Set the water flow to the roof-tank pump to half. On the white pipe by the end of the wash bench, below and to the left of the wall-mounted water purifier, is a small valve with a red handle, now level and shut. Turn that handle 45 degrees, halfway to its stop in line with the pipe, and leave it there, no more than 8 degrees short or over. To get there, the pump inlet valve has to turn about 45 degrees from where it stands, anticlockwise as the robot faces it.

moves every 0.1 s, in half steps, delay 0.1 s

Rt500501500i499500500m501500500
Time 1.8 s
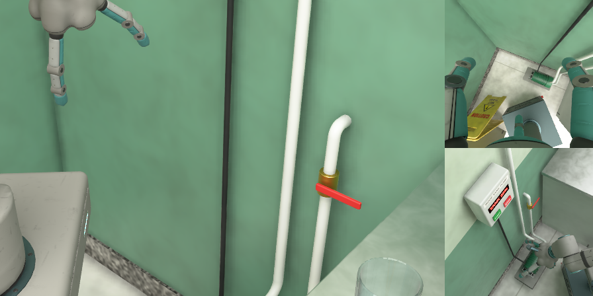C532 R440610511506587550568533434185t500394679i591553679m409553679e424504379

R516504497500500506500t500512500i490494500m510494500
R539512489499498516500
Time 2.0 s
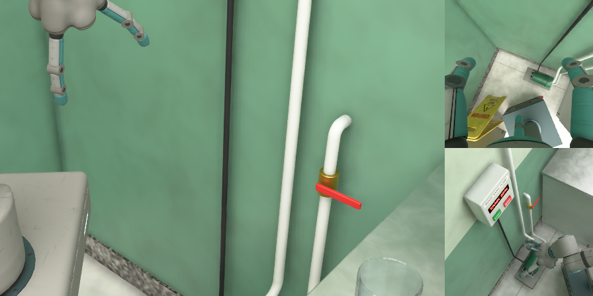C532 R440610511506587550568533434185t500395679i590552679m409552679e424504379

R555518484499498525500t500511499i491495499m509495499
R566520483500500527500t500507499i491495499m509495499e497506535
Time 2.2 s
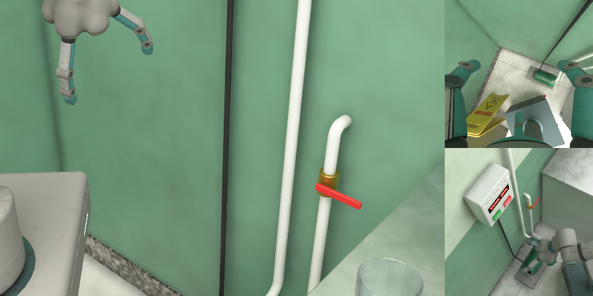C532 R445612510499587549565538435169t500406679i582547679m418547679e424504381

R573526481502502528500t500506500i490495500m510495500
R580532479507504525500t500505500i490494500m510494500
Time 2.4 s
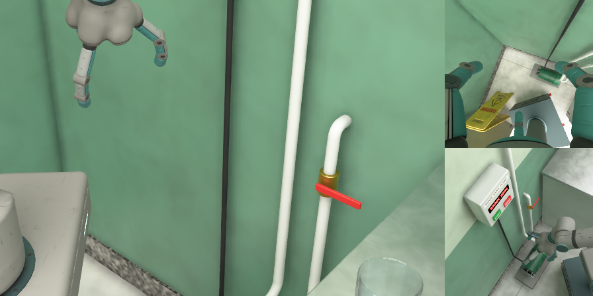C532 R453614508490586550561545434159t500410679i577544679m423544679e423504384

R585538476510510522500t500506500i489494500m511494500
R584542474512516516500t500507500i490494500m510494500
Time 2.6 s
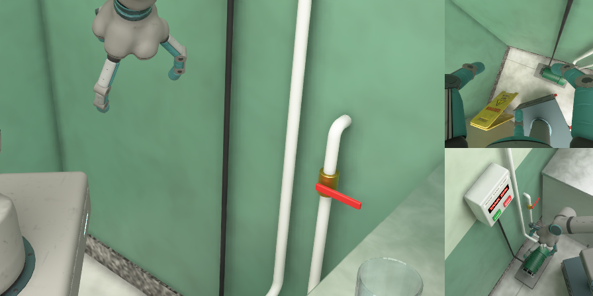C532 R462618505483583553554553435147t500413679i571541679m429541679e425505389

R582546471515520511500t500508500i490494500m510494500
R581548469517522505500t500508500i490494500m510494500
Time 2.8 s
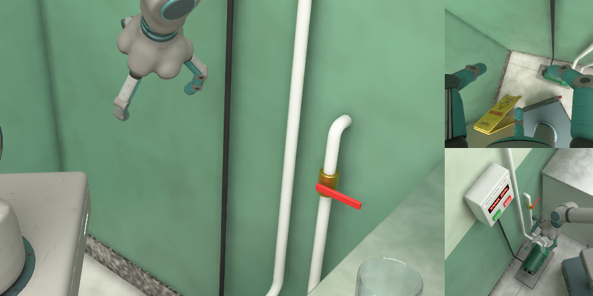C532 R471623503482579558547559434134t500418679i564537679m436537679e427507394

R580550466518526503500t500509500i490494500m510494500
R577550468519528500500t500509500i490494500m510494500
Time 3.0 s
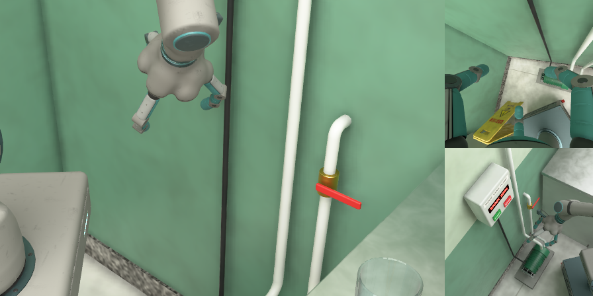C532 R480628500485575565539565435122t500423679i558534679m442534679e430509396

R576554465520530498500t500509500i490494500m510494500
R578554464520532496500t500509500i490494500m510494500e523544501
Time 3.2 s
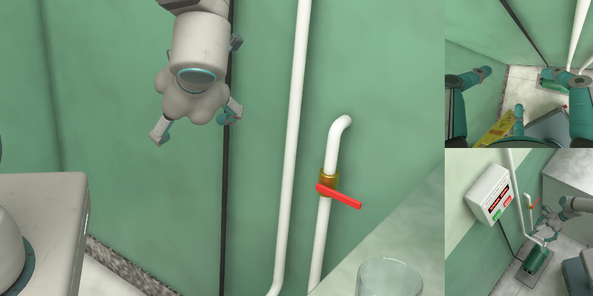C532 R489634496493570571532570436109t500429679i553530679m447531679e433512397

R581556462520532496500t500511500i490494500m510494500
R582556465521532494500t500512500i490494500m510494500
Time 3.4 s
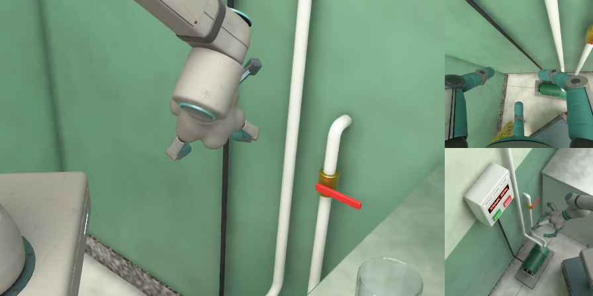C532 R498640493502564577525574438096t500434679i547527679m453527679e436516398

R582558465521534494500t500512500i489494500m510494500
R583556463522534496500t500512500i489494500m510494500
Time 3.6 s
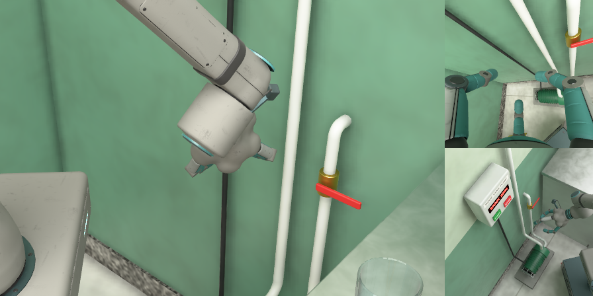C532 R508646489513558581519578441082t500442679i541523679m459524679e440522398

R582556465523532499500t500512500i490494500m510494500
R584554468523532499500t500512500i495497500m505497500
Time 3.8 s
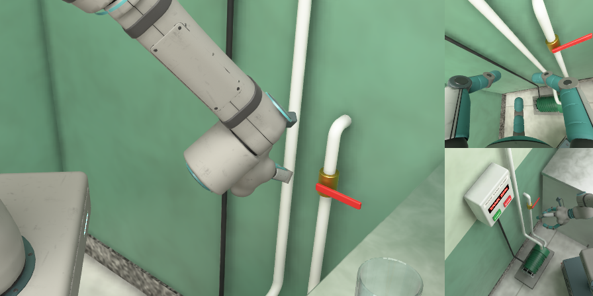C532 R518652485523551583512583446068t500449679i534520679m465520679e445529398

R582552471521532500500t500512500i496498500m504498500
R579550475521530500500i499499500
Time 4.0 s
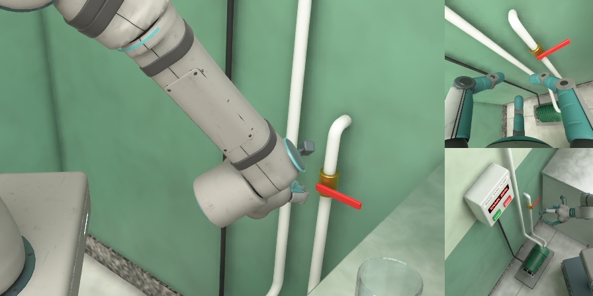C532 R528658482533544584506587452057t500457679i531518679m469518679e452536398

R573546481522528503500t500507497i488493495m513493495
R569542488524528503500t500502499i497498499m503498499
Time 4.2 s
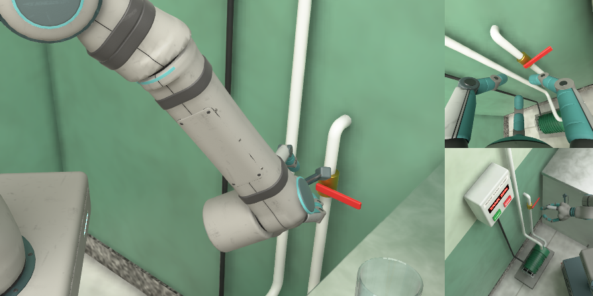C532 R537663479541538583500591459051t500463679i530517679m470517679e457544398

R567538494524528503500t500511496i486492494m514492494
R555534498523528505500t500501502i506503503m494503503e545554510
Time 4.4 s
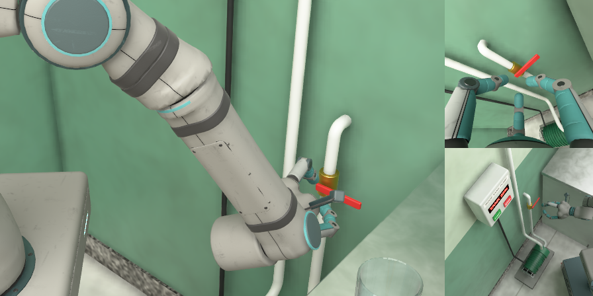C532 R545667478549531581495594467041t500465677i524514677m476514677e464551398

R542526505522526505500t500498501i503502501m497501501e540540513
R529516509516520503500t500496503i509505504m491505504e529528513
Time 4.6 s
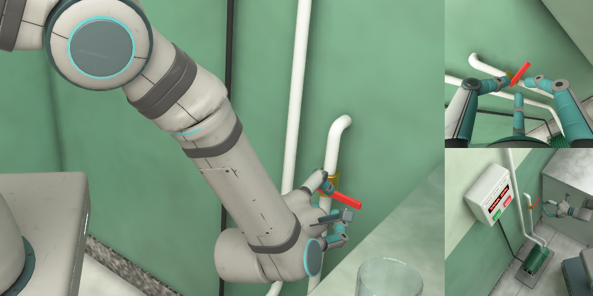C532 R552671477556525579489597476036t500469677i523513677m477513677e469557399

R516508509510512501500i504503501e519516512
R506504508506506502500m497502501e510508507
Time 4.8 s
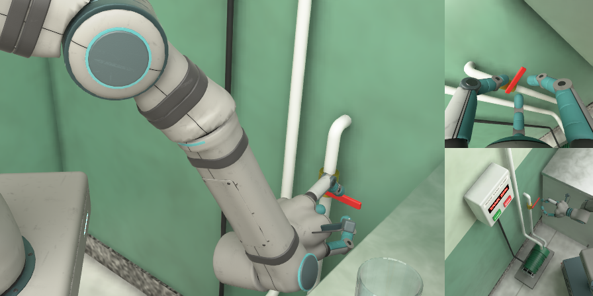C532 R555672478561522576487598482045t500466679i527516678m473515678e472560401

hold
hold
